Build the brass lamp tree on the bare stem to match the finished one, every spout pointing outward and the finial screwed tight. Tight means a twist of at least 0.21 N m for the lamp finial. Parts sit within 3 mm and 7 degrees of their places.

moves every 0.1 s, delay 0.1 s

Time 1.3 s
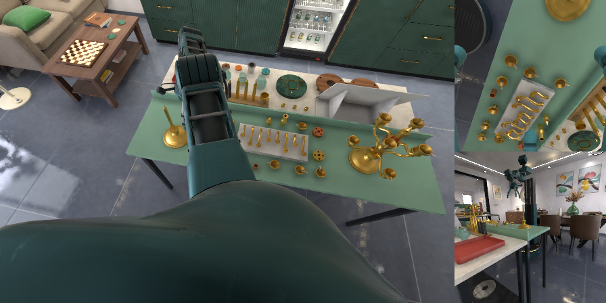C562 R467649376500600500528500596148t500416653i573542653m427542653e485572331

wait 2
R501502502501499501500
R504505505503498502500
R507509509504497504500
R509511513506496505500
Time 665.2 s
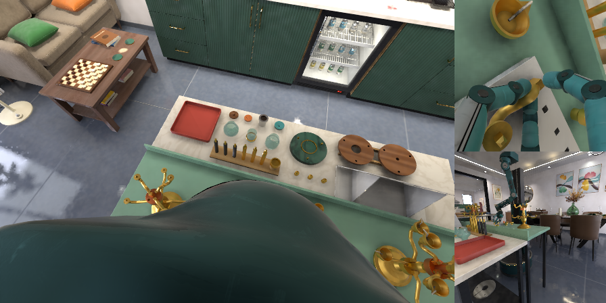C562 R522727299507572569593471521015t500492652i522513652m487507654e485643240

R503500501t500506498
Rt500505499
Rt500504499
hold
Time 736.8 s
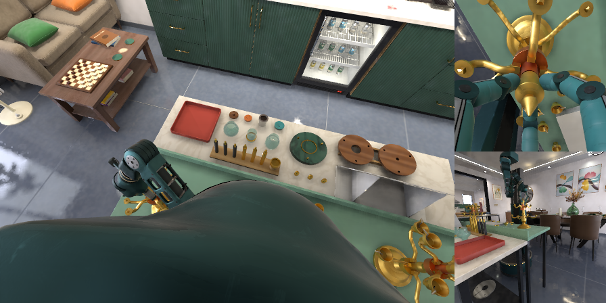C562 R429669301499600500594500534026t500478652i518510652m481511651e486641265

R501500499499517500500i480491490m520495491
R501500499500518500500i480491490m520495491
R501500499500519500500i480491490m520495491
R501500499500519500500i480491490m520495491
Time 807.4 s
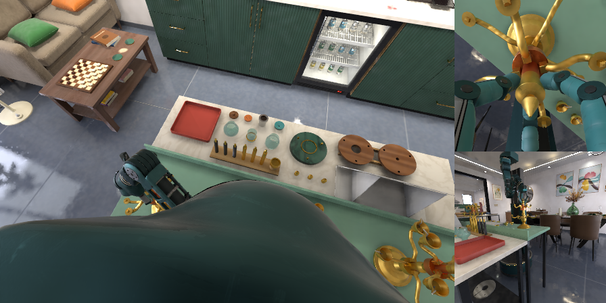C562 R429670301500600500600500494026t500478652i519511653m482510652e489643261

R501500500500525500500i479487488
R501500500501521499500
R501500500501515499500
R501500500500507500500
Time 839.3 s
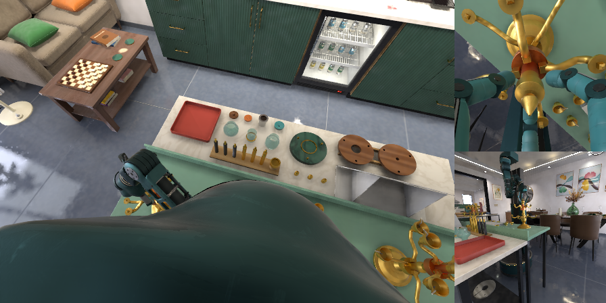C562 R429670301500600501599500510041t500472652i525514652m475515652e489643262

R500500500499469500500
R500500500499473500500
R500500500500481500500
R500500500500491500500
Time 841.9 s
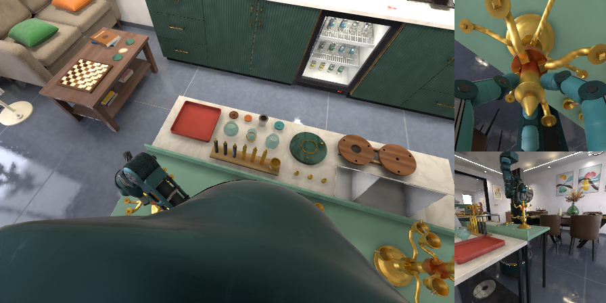C562 R429670301500600500598500479027t500477652i519511652m483510652e491643259

R500499501500519500500
R500499501501511500500
hold
Rt500512495i485492493m514491492
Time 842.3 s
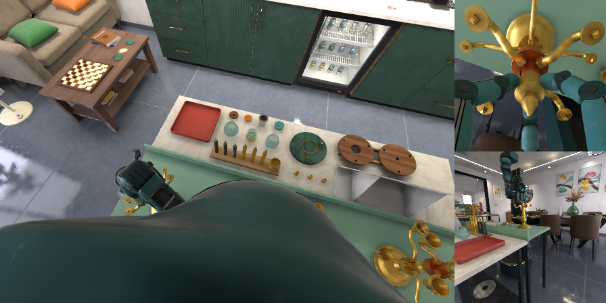C562 R429670301500600500591500458027t500477652i519511652m483510652e491644258

R501499501t500514494i483491491m516490491
Rt500511495i486493493m513492493
Rt500504499i495497498m505497498
Rt500499500i501500500m499500500
Rt500499500i501501500m499501500
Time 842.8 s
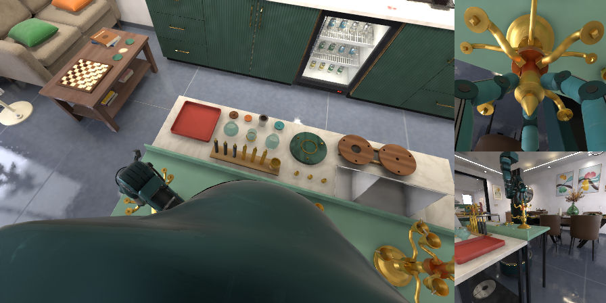C562 R429670301500600500591500458028t500477652i519511652m482510653e491644258

Rt500498500i502501500m499501500
Rt500498500i502501500m499501500
Rt500496500i504502500m497502500
Rt500497500m497502499
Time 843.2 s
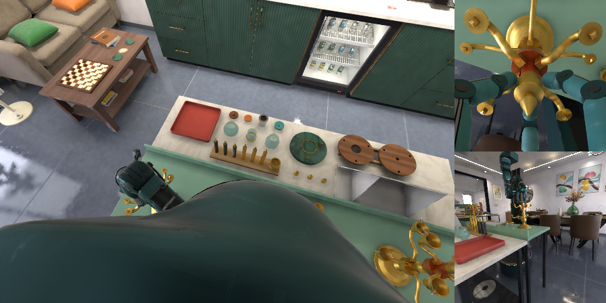C562 R429670301500600500591500458033t500474652i522512652m479512653e491644258

Rt500499500m497502500
Rm497502500
R500500499500499500500
R500500500500491500500
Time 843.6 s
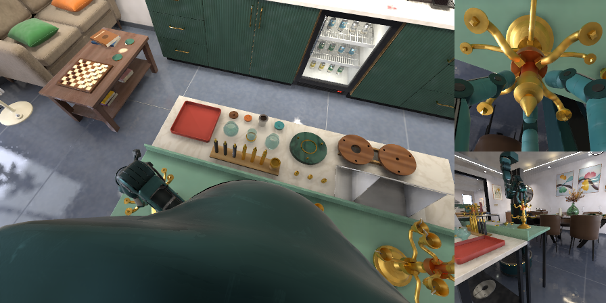C562 R429670301500600500591500458039t500472652i524514652m476514653e491644258

R500500500500482500500t500499500
R500500501500474500500i501500500
R500500500499469500500
R500500500499466500500
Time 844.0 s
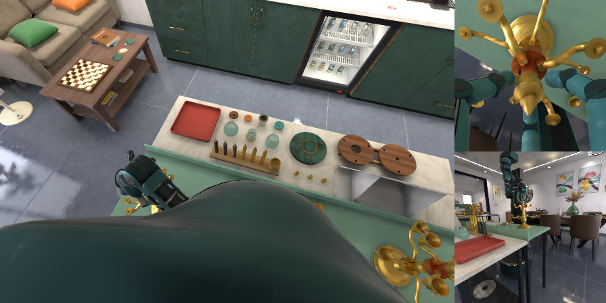C562 R429670301500600501599500485041t500471652i525514652m475514653e490643259

R500500500500464500500
R500500501500465500500
R500500500500467500500
R500500500499471500500
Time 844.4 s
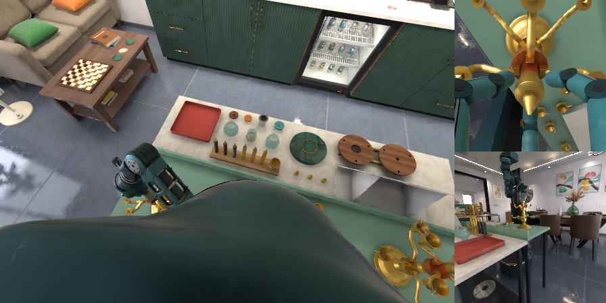C562 R429670301500600500594500534041t500471652i525514652m475514653e487642264

R499500500499476500500
R500500500500486500500
R500500500500495500500
hold
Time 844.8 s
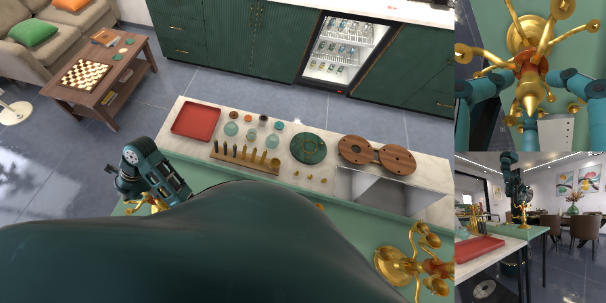C562 R429670301500600500581500559041t500471652i525514652m475514653e484641268

hold
Rt500503500i498499500m503498500
Rt500505500i496498500m505497500
Rt500505500i496498500
Rt500505500i496498500m505497500
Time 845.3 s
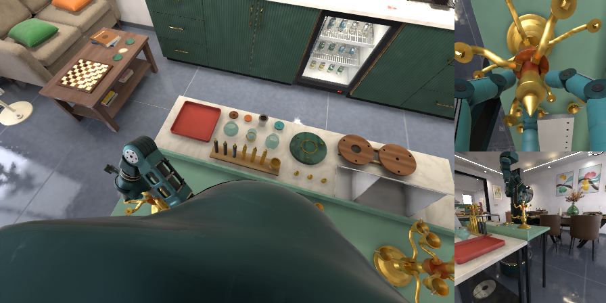C562 R429670301500600500581500559036t500474652i523514652m477513653e484640268

Rt500505500i496498500m505497500
Rt500500499i496497500m505497500
Rt500503499i496497498m505497498
Rt500510496i488493494m512493493
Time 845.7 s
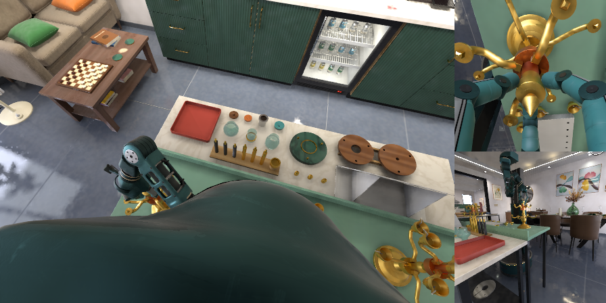C562 R429670301500600500581500559029t500476652i520512653m482511653e484640268

Rt500516493i481489489m519489488
Rt500517492i480488488m520488488
R500500500500501500500i480488489
R500499500500507500500
R500499500500514500500
R501500500500521500500i481488489
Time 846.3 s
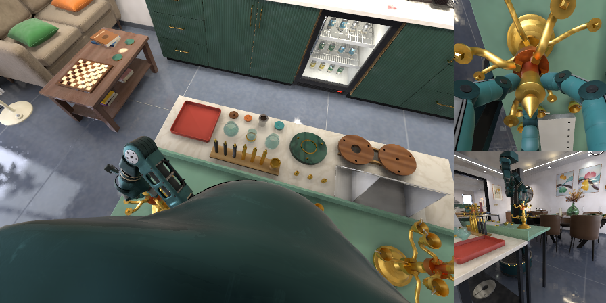C562 R429670301500600500583500556026t500478652i519511652m482510652e485641268

R501500500500525500500
R501500500500528500500
R501500500500529500500
R501500500501530500500
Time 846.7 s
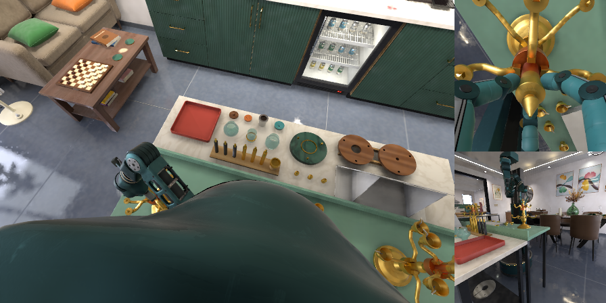C562 R429670301500600499597500526026t500478652i519511652m483510652e488642264

R501499500501530500500
R501499500500529500500
R501499500500527500500
R501499500500523500500
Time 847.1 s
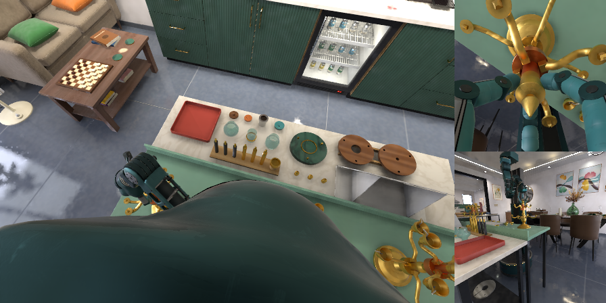C562 R429670301499600500599500484026t500478652i519511652m482510652e491643260

R501499500500518500500
R501499500500511500500
hold
hold
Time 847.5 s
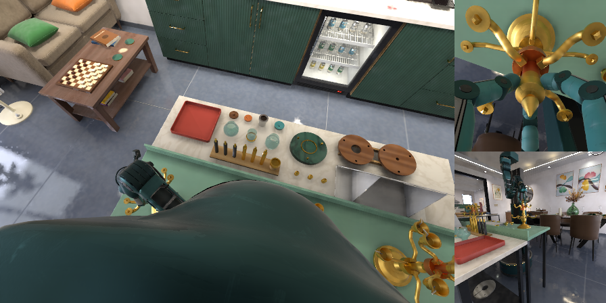C562 R429670301499600499591501459026t500478652i519511652m482510652e491644258

Rt500512495i486491493m515491492
Rt500504499i495497498m505497498
Rt500499500i501500500m499500500
Rt500499500
Rt500499500i501501500m499501500
Rt500498500i502501500m498501500
Rt500496500i504502500m495503500
Rt500495499
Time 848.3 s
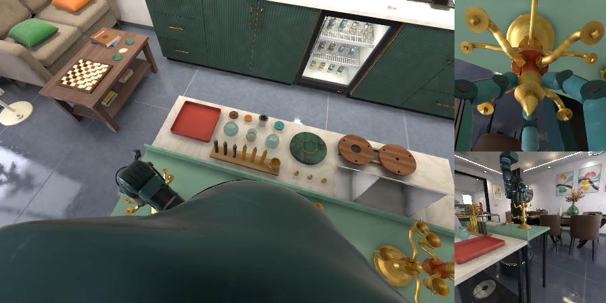C562 R429670301499600500591501458032t500475653i521512652m480512653e491644258

Rt500497500
Rt500499500
R500500500500499500500
R500500500500491500500
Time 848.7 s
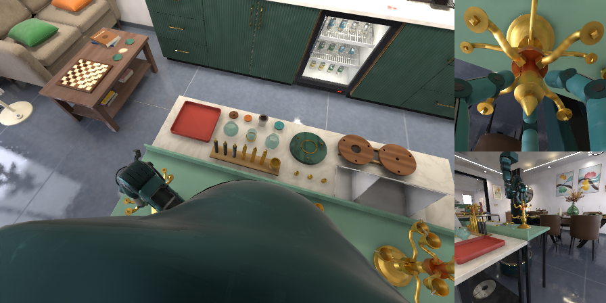C562 R429670301499600500591500458040t500471652i524514652m476514653e491644258

R500500500500482500500
R500500501500474500500
R501500501500469500500
R500501501500466500500
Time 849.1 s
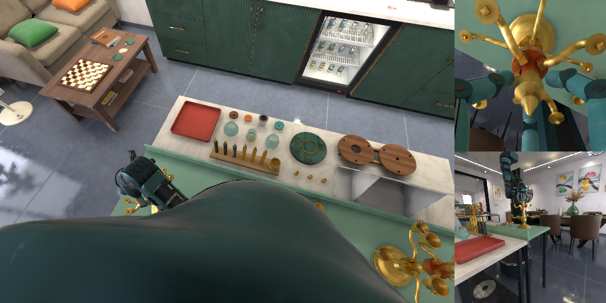C562 R429670301500600500598500479040t500471652i525514652m476514653e490643259

R500500500500464500500
R500500500500465500500
R500500500500467500500
R500500500500471500500
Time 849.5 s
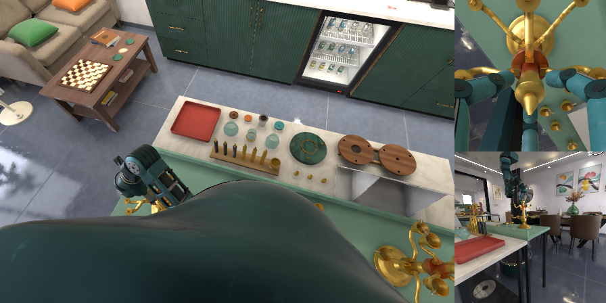C562 R429670301500600500596500529040t500471652i525514652m476514653e487642264

R500499500500476500500
R500499500499486500500
hold
hold
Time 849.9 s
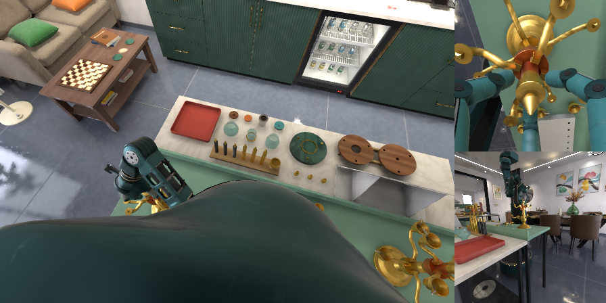C562 R429670301499600500581500559040t500471652i525514652m476514653e484641268

Rt500503500i498499500m503498500
Rt500505500i496498500m505497500
Rt500505500m505497500
Rt500505500i496498500m505497500
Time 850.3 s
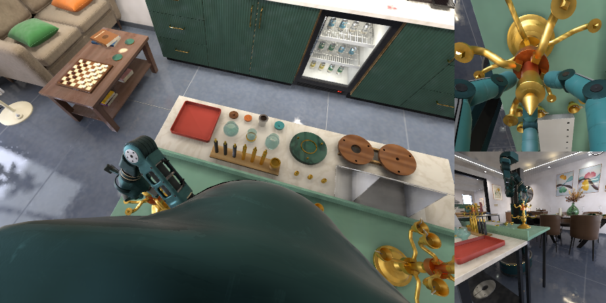C562 R429670301499600499581501559034t500475652i522513652m479512653e484640268

Rt500505500i496498500m505497500
Rt500501500i499500500m502499499
Rt500506497i492495496m509495495
Rt500512494i484491492m516491491
R500501500500501500500t500517492i479488488m521488488
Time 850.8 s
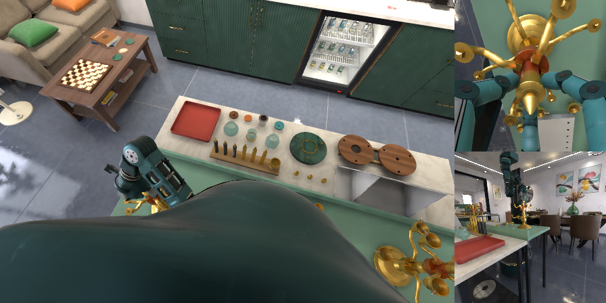C562 R429670301500600499581501559027t500478652i520512652m482510652e484640268

R500500500500507500500t500516493
R500500500500514500500t500515493i481489489
R500500500500521500500
R500500500500524500500i481489490
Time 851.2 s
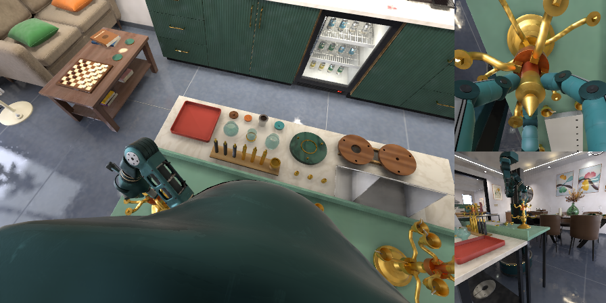C562 R429670301500600499588501548026t500478652i519511652m483510652e485641267

R500500500501527500500
R500500500501529499500
R501500500500531500500
R501500500500530500500
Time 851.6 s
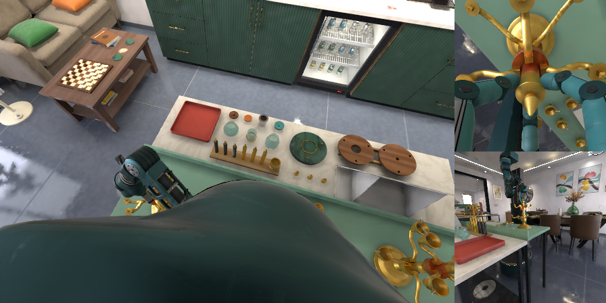C562 R428670301500600500599500510026t500478652i519511652m483510652e488642263

R501500500500529500500
R501500500500527500500
R501500500501523500500
R501500501501518500500
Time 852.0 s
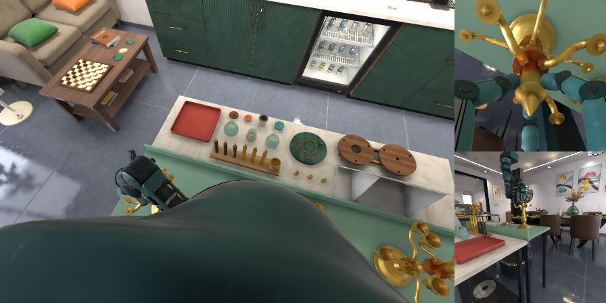C562 R429670301499600500594500467026t500478652i519511652m483510652e491643258

R501500501500511500500
hold
hold
Rt500512495i486491493m515491492
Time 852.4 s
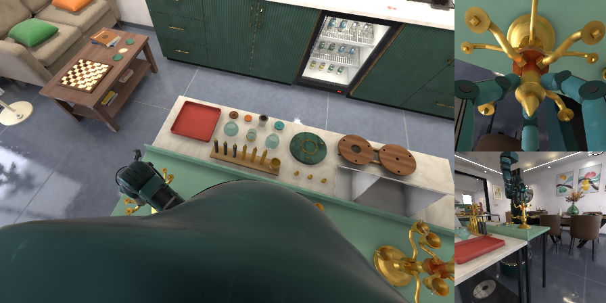C562 R429670301499600500591501458026t500478652i519511652m483510652e491644258

Rt500504499i495497498m505497498
Rt500499500i501500500m499500500
Rt500499500
Rt500498500i501501500m499501500
Ri502501500m499501500
Rt500496499i504502500m495503499
Rt500496499m494503499
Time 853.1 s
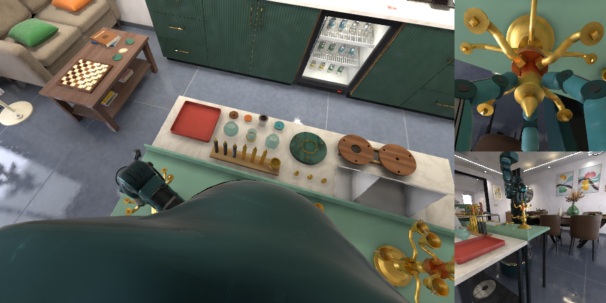C562 R429670301499600500591500458032t500475652i522512652m479512653e491644258

Rt500497500m496502500
hold
R500500499500499500500
R500500499500491500500
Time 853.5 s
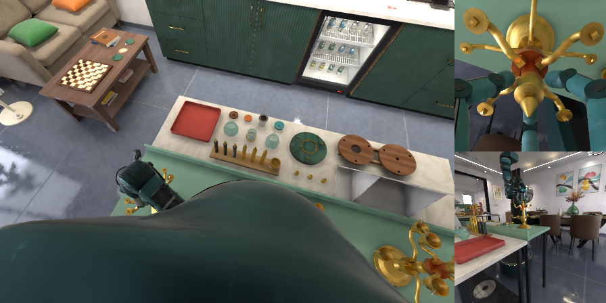C562 R429670301500600500591500458040t500471652i524514652m475515652e491644258

R500500500500482500500i501500500
R500499501500474500500
R500499501500469500500
R500500500500466500500
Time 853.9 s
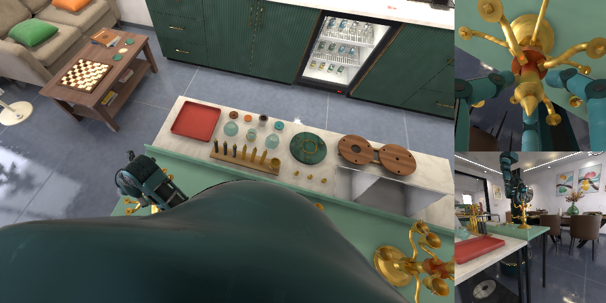C562 R429670301500600500599500485041t500471652i525514652m475515652e490643259

R500500500500464500500
R500500500500464500500
R500499500500466500500
R500500501499471500500
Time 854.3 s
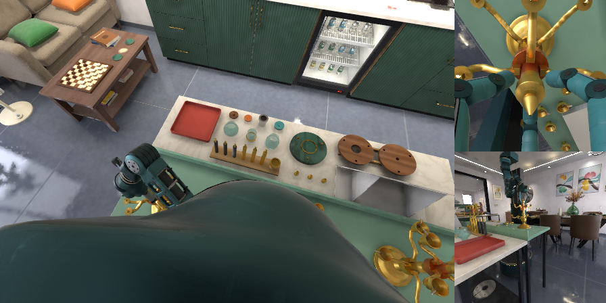C562 R429670301500600500594500535041t500471652i525514652m475515652e487642264

R500500501499477500500
R500500500500486500500
R500500500500495500500
hold
